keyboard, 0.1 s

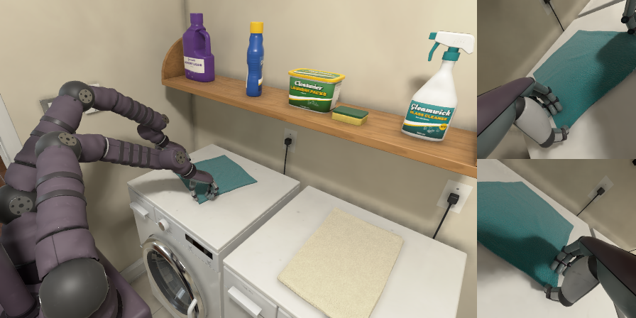R -146 704 921, 0 100 -1, 83 0 56, 29, tips 15 20 139, 21 64 141, 4 64 140, -12 66 136, -27 68 121. L -286 704 1140, 0 100 0, -91 0 -41, 30, tips 15 -20 139, 21 -64 141, 4 -64 141, -12 -65 136, -27 -68 121. Camera 721, 1 49 87, 100 -1 0

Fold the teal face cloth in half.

R> f1 w1 L> f1
